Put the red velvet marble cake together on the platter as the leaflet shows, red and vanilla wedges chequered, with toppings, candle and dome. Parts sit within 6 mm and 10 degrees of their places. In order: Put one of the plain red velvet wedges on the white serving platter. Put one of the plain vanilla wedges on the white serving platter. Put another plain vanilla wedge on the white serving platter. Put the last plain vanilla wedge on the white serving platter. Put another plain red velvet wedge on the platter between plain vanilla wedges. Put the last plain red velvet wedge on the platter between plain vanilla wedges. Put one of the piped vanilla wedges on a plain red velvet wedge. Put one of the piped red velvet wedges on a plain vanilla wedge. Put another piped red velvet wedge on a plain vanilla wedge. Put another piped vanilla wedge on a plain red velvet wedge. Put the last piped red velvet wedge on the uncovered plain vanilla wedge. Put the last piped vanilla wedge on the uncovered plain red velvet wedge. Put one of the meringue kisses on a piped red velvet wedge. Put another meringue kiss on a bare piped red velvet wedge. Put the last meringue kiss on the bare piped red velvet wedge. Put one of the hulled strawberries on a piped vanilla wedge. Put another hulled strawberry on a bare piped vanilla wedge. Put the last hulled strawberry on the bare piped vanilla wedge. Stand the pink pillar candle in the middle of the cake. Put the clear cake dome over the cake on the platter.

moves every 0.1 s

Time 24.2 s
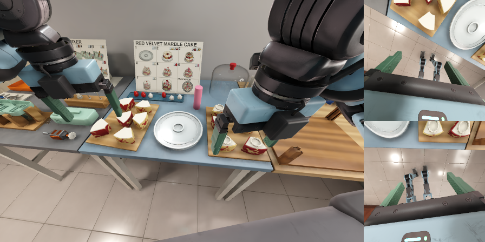C546 R531559284501600501599499514110e597540300 L443558306500600500599500515110e385537268

L500500500500500500465
L495504505500501500500e497497497
L487511513500503500500e491493491
L476520522500505500500e487491487
Re501500500 L468529530500507500500e487489486
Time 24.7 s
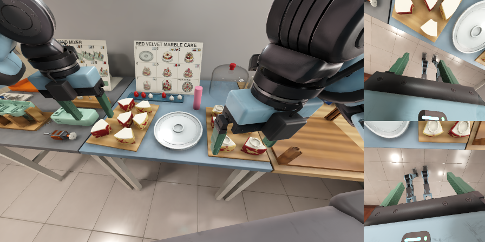C546 R531560284501600501599499514110e597540300 L437564311500600500599500511075e382535265

L464535535500508499500e491496490
L463537536501508499500e494507496
L464539535501508500500
L464542535501508500500
L468540531501508500500
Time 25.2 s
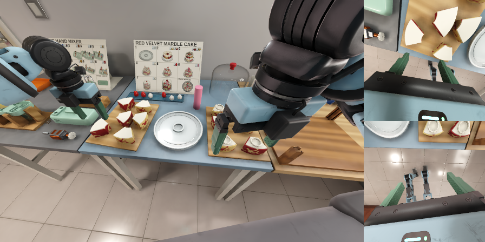C546 R532559284501600501599499514110e597539300 L416586331501600500600499495075e379538263

L472536526501507501500
L480527520501505501500
L488517513
L495508506500501500500
hold
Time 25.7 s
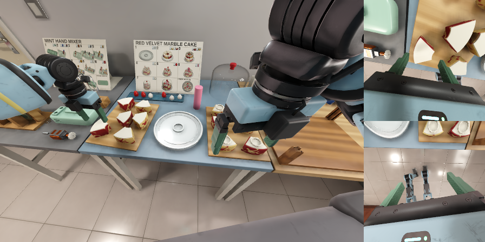C546 R531559284501600501599499514110e597539300 L408596338500600500599500488075e382544266

hold
L500500500
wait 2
L500502500
L499511502
L497522504500501500500
L498528503
